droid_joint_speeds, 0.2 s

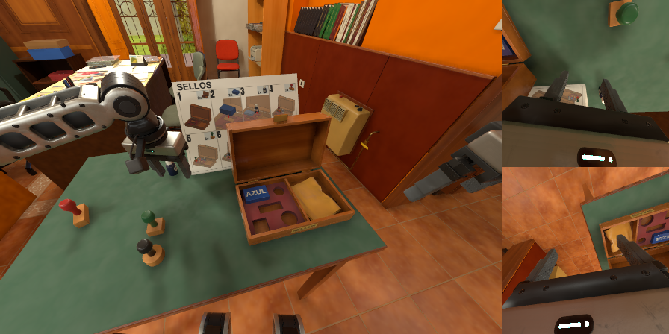R joints 101 90 -76 133 -79 98 -146, 314 -330 201, 20 4 -98, -18 98 0, 110. L joints 81 54 -75 115 81 -94 56, 429 208 118, 16 -1 -99, 7 100 0, 61. Torso joints 329. Base. Camera 123 2 427, 73 1 -68, 2 -100 0

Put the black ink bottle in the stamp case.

[0.00, 0.00, 0.00, 0.00, 0.00, 0.00, 0.00, 0.00, -0.07, 0.07, 0.03, -0.62, -0.06, 0.20, -0.85, 0.45, 0.000, 0.000, 0.000, 0.00]
